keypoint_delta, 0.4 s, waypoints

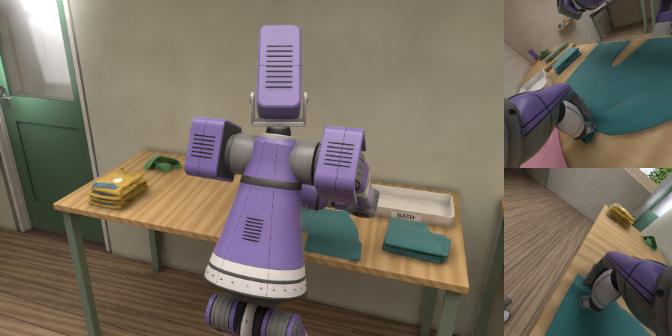R -3 862 1398, 4 100 -2, -91 5 41, 22, tips 15 29 125, 21 65 126, 4 66 125, -13 65 121. L 167 864 1603, 2 100 -2, -80 3 61, 2, tips 17 -41 122, 21 -57 125, 4 -58 125, -13 -54 122. Base. Camera 879, -1 39 92, 100 1 0

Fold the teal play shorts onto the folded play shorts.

R500501500481501509520499492t501518495i500490497m500496499r500495500 L500503500502501498495501503t500490496i499509497m500504498r500500499 B500500500
